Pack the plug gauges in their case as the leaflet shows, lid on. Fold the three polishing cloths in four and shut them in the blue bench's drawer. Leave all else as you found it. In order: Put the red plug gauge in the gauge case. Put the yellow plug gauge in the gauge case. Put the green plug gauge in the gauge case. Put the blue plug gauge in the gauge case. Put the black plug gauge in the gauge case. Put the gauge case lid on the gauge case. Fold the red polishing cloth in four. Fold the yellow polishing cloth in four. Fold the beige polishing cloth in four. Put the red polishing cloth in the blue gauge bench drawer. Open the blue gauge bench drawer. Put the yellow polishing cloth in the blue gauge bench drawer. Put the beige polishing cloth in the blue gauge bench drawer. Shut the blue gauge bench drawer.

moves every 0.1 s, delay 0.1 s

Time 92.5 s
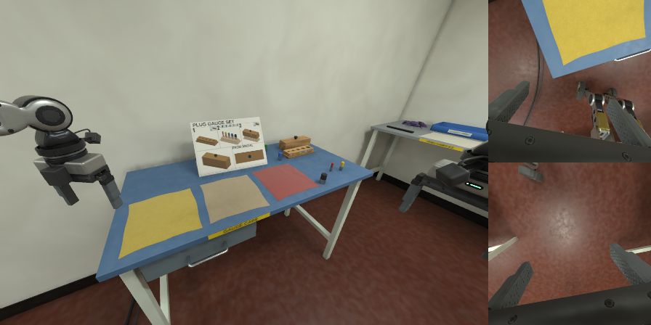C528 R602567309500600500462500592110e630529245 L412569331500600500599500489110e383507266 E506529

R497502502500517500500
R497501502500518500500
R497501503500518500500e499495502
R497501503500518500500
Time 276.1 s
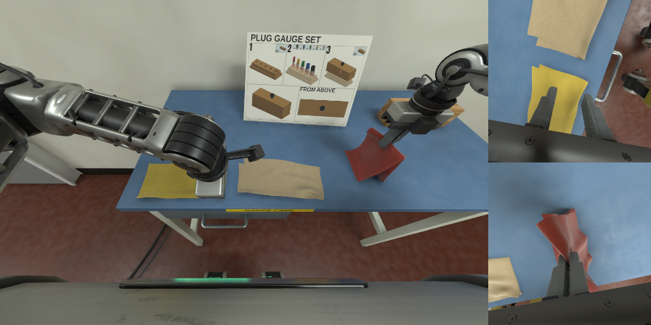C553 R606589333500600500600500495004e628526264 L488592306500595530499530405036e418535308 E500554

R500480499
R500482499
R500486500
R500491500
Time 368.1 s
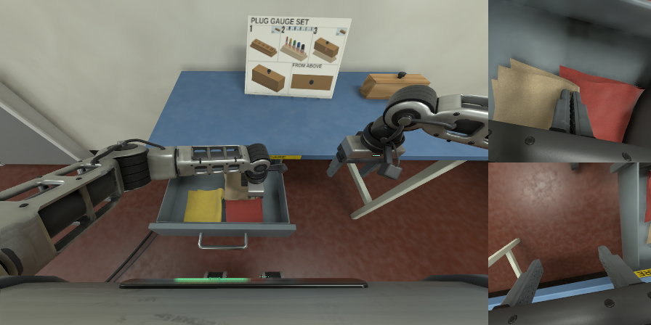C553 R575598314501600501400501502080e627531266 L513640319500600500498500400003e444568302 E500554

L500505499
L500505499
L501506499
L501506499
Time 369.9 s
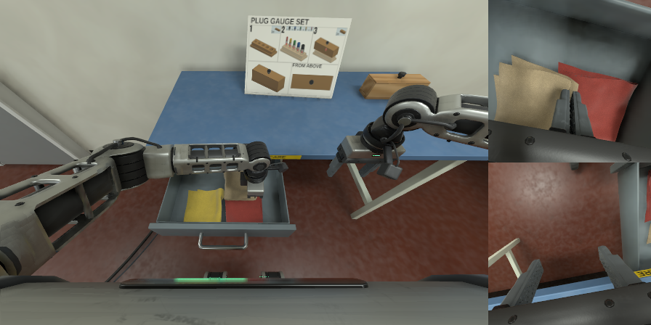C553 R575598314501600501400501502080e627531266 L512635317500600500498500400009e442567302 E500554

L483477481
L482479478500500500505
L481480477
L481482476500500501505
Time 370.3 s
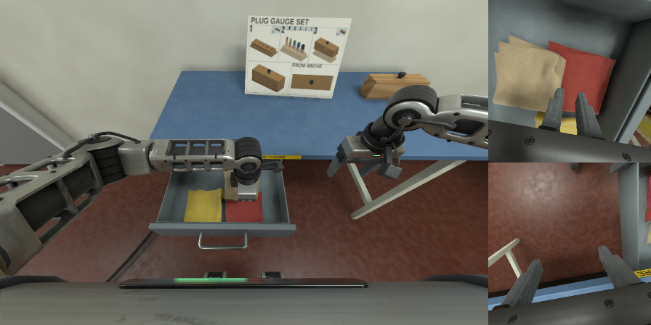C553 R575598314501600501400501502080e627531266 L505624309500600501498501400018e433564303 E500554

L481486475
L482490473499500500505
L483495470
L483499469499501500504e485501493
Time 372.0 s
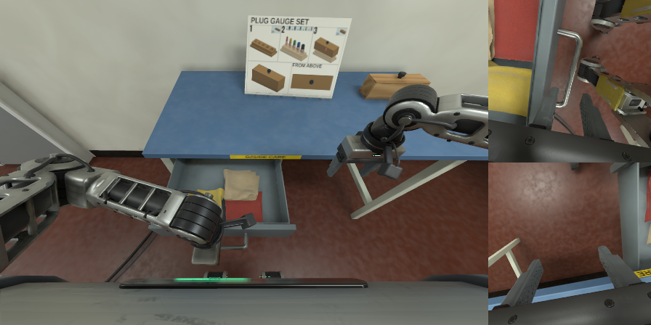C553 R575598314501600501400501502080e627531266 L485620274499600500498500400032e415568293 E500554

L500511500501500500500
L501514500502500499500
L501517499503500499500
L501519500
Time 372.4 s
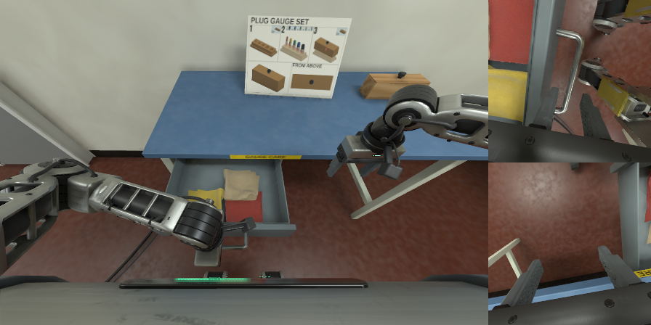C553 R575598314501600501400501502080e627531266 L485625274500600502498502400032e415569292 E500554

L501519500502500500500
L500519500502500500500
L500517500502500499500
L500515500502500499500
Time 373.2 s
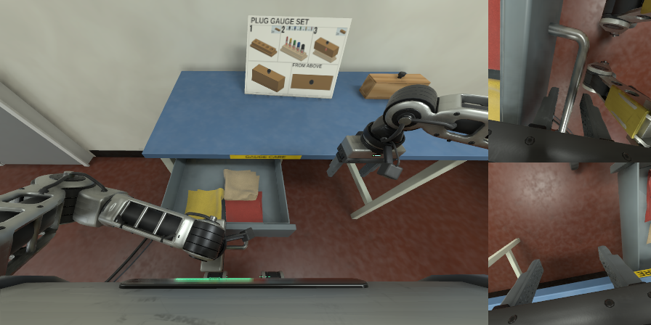C553 R575598314501600501400501502080e627531266 L485639274501600508498508400032e415574288 E500554

hold
L501500500500500500468
hold
hold
hold
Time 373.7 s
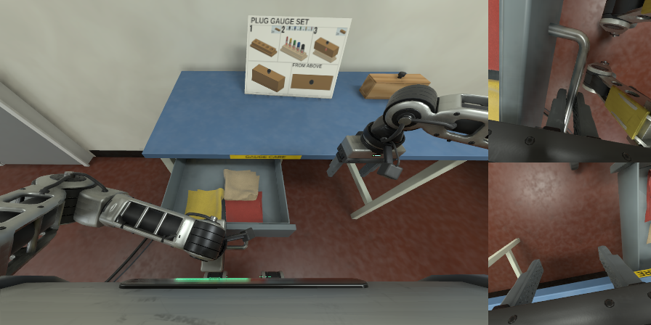C553 R575598314501600501400501502080e627531266 L485639274501600508498508400011e416574288 E500554

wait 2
L500500502501501500500
L499500506502501500500
L499500511503501500500
L500500516504501500500
L500500518504501500500e501493506
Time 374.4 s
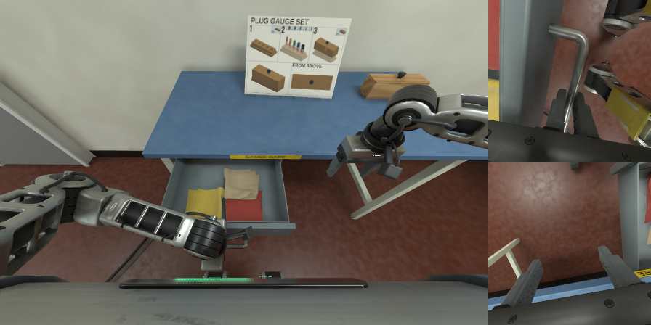C553 R575598314501600501400501502080e627531266 L485639276501600509498509400012e415574288 E500554

L501500520505501500500
L501500521505501500500
L501500520505501500500
L501501520505501499500
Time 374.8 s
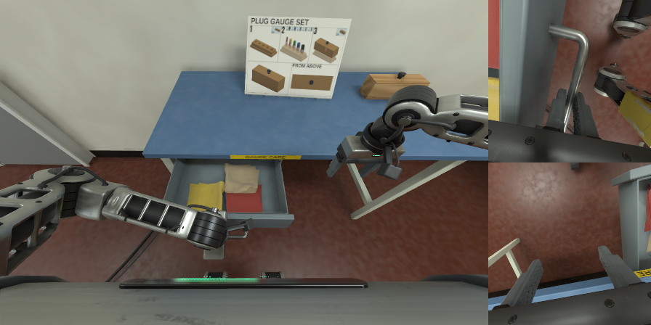C553 R575599314501600501400501502080e627531266 L485639283500599514498514401012e416572290 E500554

L500501521505501499500
L500501521504501500500
L500501521504501500500
L500501520505501500500
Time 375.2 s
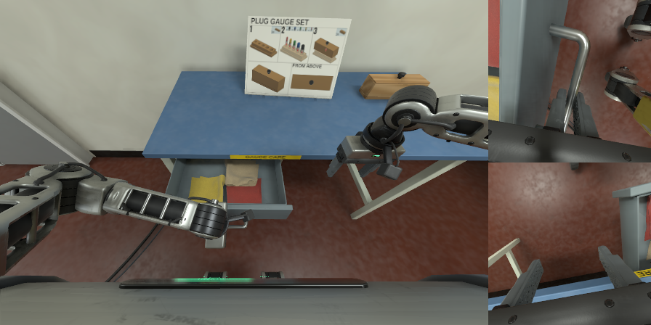C553 R575599314501600501400501502080e627531266 L486639291500598519498519402012e416571291 E500554

L500501520505501500500
L500501520504501500500
L500501520505501500500
L500501520505501500500
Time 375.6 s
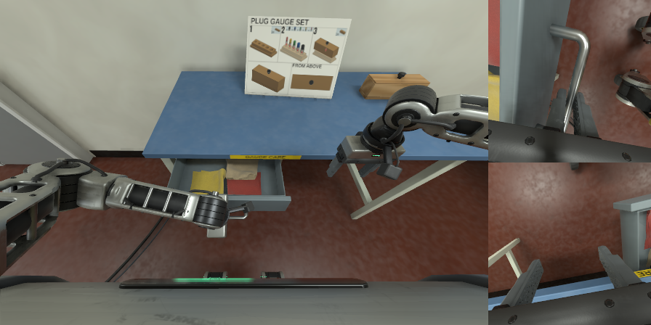C553 R575599314501600501400501502080e627531266 L486639298500597524498524403012e416569293 E500554

L500501520504501500500
L500500520504501500500
L500500520505501500500
L500500521505501500500e501495505
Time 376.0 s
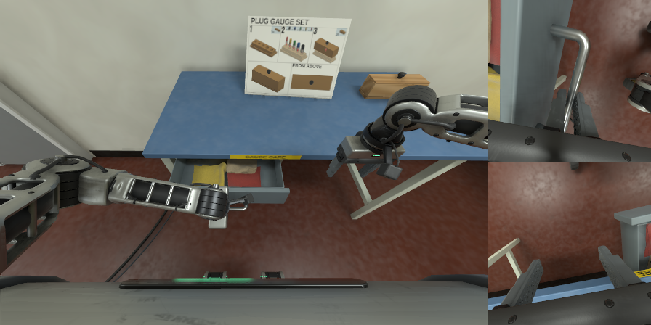C553 R575599314501600501400501502080e627531266 L486639305500596529498529404012e416568293 E500554

L500500521505501500500e501494505
L500500521504501500500
L500500520504501500500
L500500520505501500500
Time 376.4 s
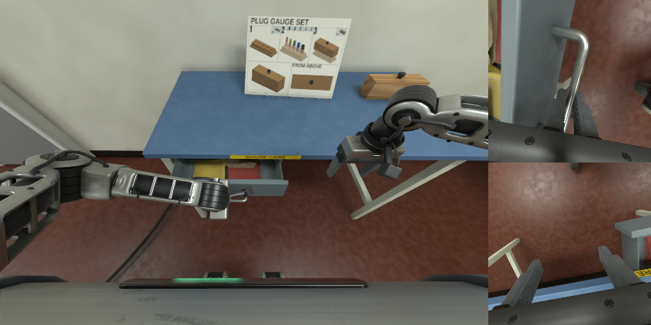C553 R575599314501600501400501502080e627531266 L486639313501594534498534406012e417567295 E500554

L500500520505501500500
L500500520505501500500
L500499520504501500500
L500499520504501500500
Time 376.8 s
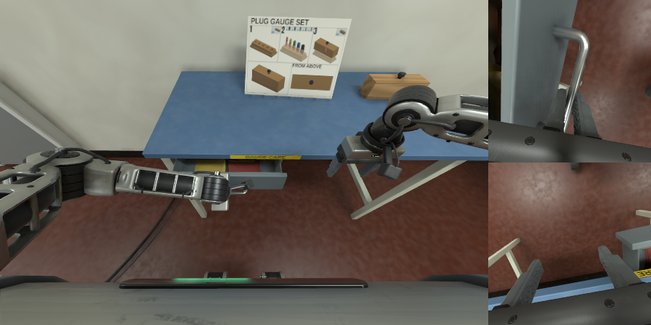C553 R575599314501600501400501503080e627531266 L486639321501592540499540408012e417566296 E500554

L499499520505501500500
L500499519505501500500
L500499519505501500500
L500499517504501500500
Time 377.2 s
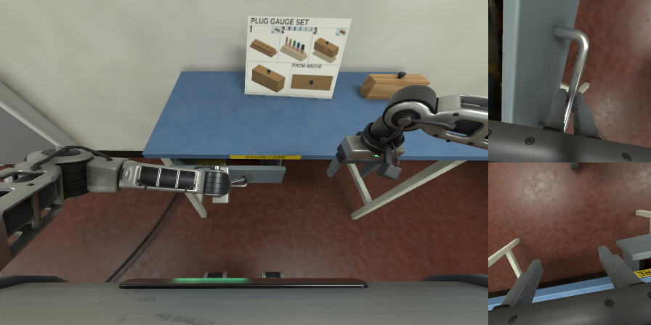C553 R575599314501600501400501502080e627531266 L486639328501590544498544410012e418565297 E500554

L500499514503501500500
L500499511
L501499508502501500500
hold
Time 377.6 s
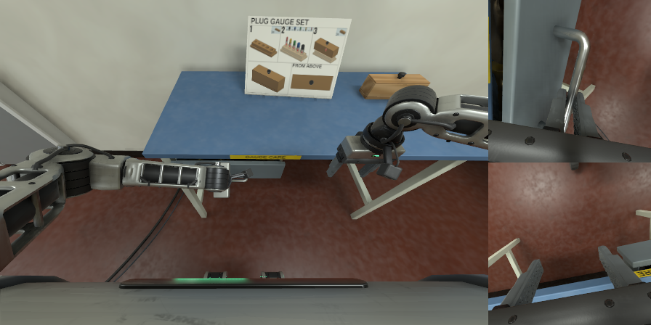C553 R575599314501600501400501502080e627531266 L487639333501588547498547412012e419565297 E500554

L501499503
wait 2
L500499503
L500499504
L501498505
L501498506
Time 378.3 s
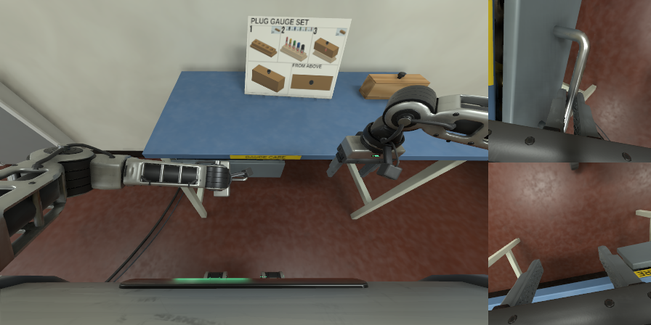C553 R575599314501600501400501502080e627531266 L487639334501588547498547412012e419565297 E500554

L501498507
L501498507
L501498507
L501498507
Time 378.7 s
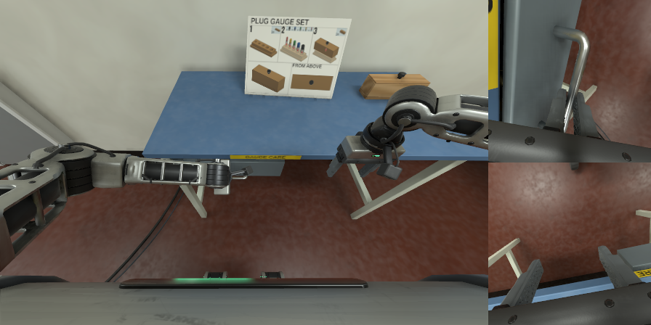C553 R575599314501600501400501502080e627531266 L487639336501588547498547412012e420565298 E500554

L501498507
L501498507e501496504
L501497506
L501497506
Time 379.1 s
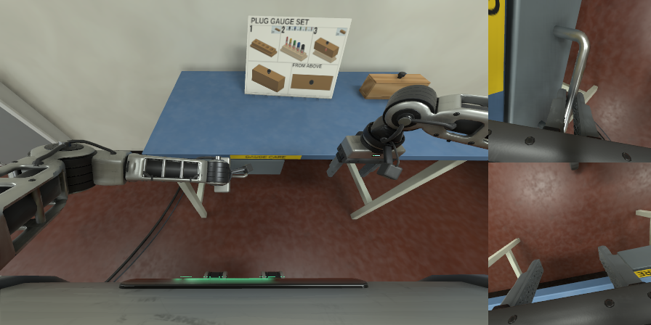C553 R575598314501600501400501502080e628531266 L487639338501588547498547412012e420564299 E500554

L501497507
L500497508502501500500
L500497507
L500497507
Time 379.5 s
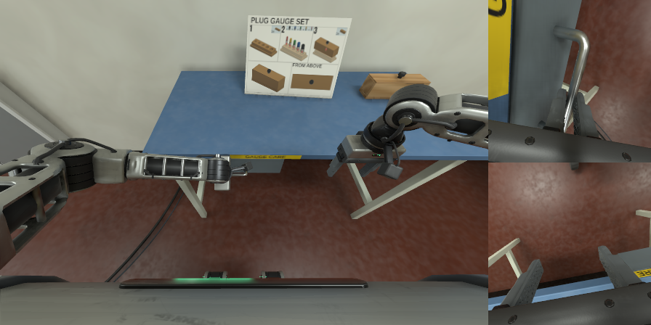C553 R575598314501600501400501502080e627531266 L487639339501588548498548412012e420563299 E500554

L500497507
L500497508
L500497508
L500497509
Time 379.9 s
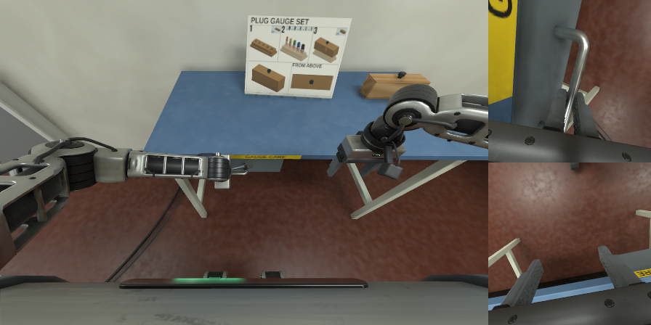C553 R575598314501600501400501502080e628531266 L487639341501588547498548412012e421563299 E500554

L500497511
L500501501500500500500
hold
hold
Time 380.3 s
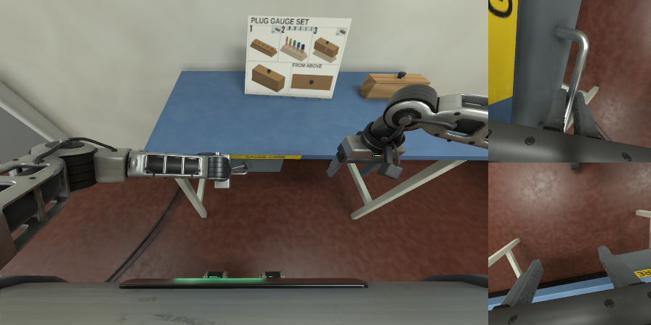C553 R575598314501600501400501502080e627531266 L487639341502588547499547412012e421563299 E500554

hold
hold
hold
L500500500500500500500
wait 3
L500500500500500500514
L500500500500500500512
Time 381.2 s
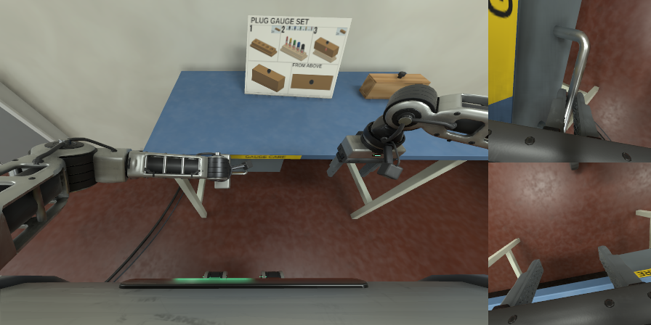C553 R575598314501600501400501502080e627531266 L487639340502588547499547412012e421563299 E500554

hold
hold
L500500500500500500506
L500499500
L500497499
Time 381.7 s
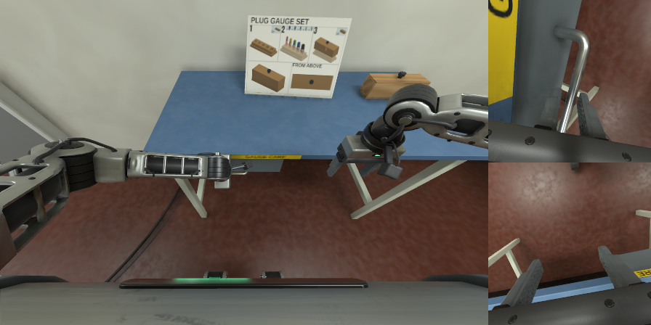C553 R575598314501600501400501502080e627531266 L487639340502588547499547412028e421563299 E500554

L499493497
L499488494
L500482491
L500477488
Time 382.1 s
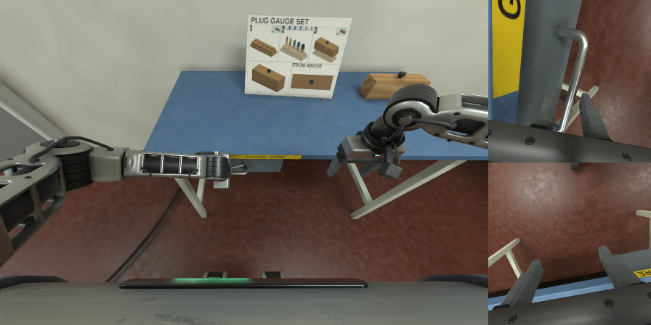C553 R575598314501600501400501502080e628531266 L487635339502588547499547412030e419562299 E500554

L498476481498500501500
L493478472495500501509
L486481470494500500500
L480482472493500500512
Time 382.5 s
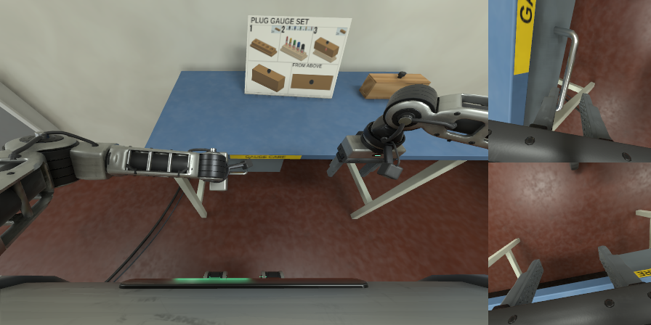C553 R575598314501600501400501502080e627531266 L486626332501589545498545411030e415559299 E500554

L473484474492500501500e473484490
L468487477493500501512e470482486
L465489480493500500500
L464491482492500500512
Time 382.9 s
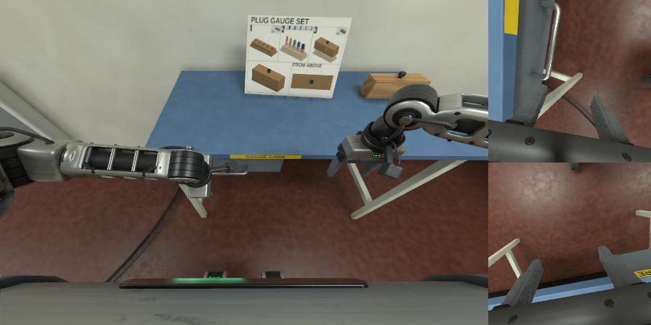C553 R575598314501600501400501502080e627531266 L474618319501594535498535406063e403552294 E500554

L462492485492500500500
L461493488493500500510
L463494489493500500500
L466495490493500500505
